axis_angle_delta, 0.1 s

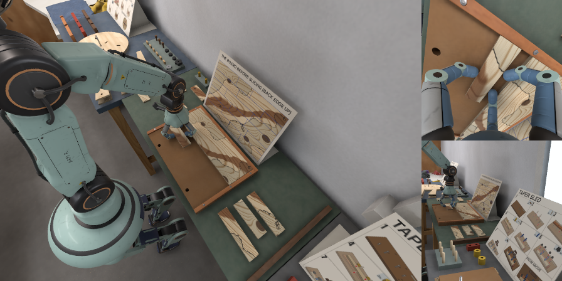R 299 127 25, -1 0 -100, 99 14 -1, 46, tips 0 -34 135, 24 17 132, -25 17 132. Base. Camera 208 -352 693, 23 49 -84, 90 -44 0

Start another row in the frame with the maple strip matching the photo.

position: 0.1 -0.1 0.6; rotation: 0.16 -0.99 0.00 5.1; gripper: 5.5; thumb: 0.0 -0.1 0.2; index: 0.6 0.2 0.6; middle: -0.6 0.2 0.6
base: 0.0 0.0 0.0
